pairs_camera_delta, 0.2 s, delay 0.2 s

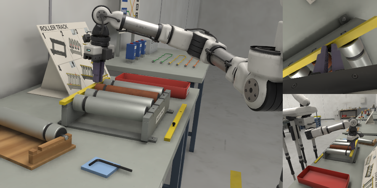R -156 -55 1174, -10 96 28, 56 -18 81, 9. Base. Camera 377, 9 -96 -27

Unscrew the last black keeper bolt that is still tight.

position x=+0 y=+0 z=+0 rotation rx=+1.4 ry=-16.3 rz=-4.6 grip=-9 | base forward=+0 left=+0 turn_left=+0.0
